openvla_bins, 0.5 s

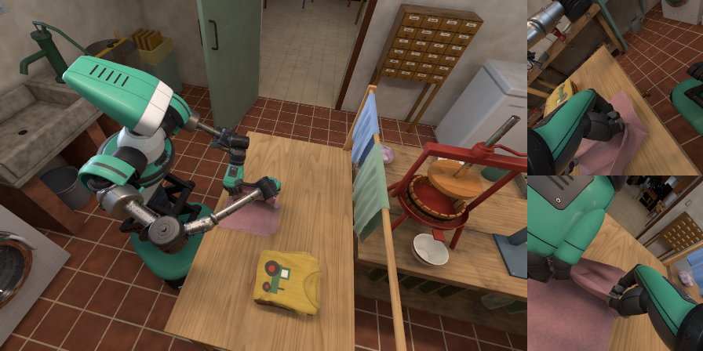R 7 85 1023, -5 64 77, 21 -75 63, 0, tips 16 39 125, 19 54 126, 8 50 127, -13 47 121, -28 49 109. L -137 64 1027, -3 58 81, 24 -78 57, 0, tips 14 -38 125, 21 -48 125, 3 -49 126, -13 -47 122, -28 -49 110. Base. Camera 1732, 5 -64 -76

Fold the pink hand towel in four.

120 165 116 146 130 123 0 128 128 128 128 128 128 128 128 128 128 128 128 128 128 128 118 168 115 149 134 127 0 128 128 128 128 128 128 128 128 128 128 128 128 128 128 128 128 128 128
